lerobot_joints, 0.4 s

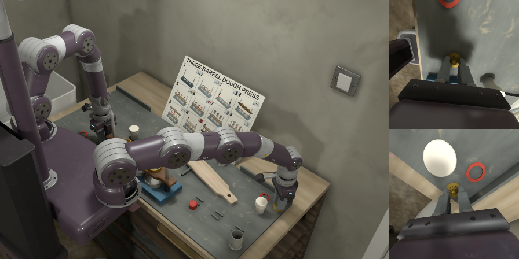R joints 33 86 3 36 0 56 8, 533 -492 33, -1 0 -100, 64 77 -1, 22. L joints 6 27 58 88 0 7 -101, 360 221 34, 0 0 -100, 100 -9 0, 22. Torso joints 779. Base. Camera -467 -836 1226, 61 45 -65, 62 -78 4
{"right_j1.pos": 32.5, "right_j2.pos": 85.9, "right_j3.pos": 2.8, "right_j4.pos": 35.7, "right_j5.pos": -0.3, "right_j6.pos": 55.7, "right_j7.pos": 7.6, "right_grip.pos": 23, "left_j1.pos": 6.3, "left_j2.pos": 27.0, "left_j3.pos": 58.0, "left_j4.pos": 88.2, "left_j5.pos": -0.3, "left_j6.pos": 6.6, "left_j7.pos": -100.9, "left_grip.pos": 23, "t1.pos": 778.8, "forward.pos": 0.0, "left.pos": 0.0, "turn_left.pos": 0.0}

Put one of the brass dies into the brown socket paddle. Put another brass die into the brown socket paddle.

{"right_j1.pos": 32.6, "right_j2.pos": 85.1, "right_j3.pos": 3.5, "right_j4.pos": 36.5, "right_j5.pos": -0.1, "right_j6.pos": 54.6, "right_j7.pos": 7.5, "right_grip.pos": 8, "left_j1.pos": 6.4, "left_j2.pos": 27.2, "left_j3.pos": 58.1, "left_j4.pos": 88.1, "left_j5.pos": -0.8, "left_j6.pos": 6.5, "left_j7.pos": -100.5, "left_grip.pos": 9, "t1.pos": 778.8, "forward.pos": 0.0, "left.pos": 0.0, "turn_left.pos": 0.0}
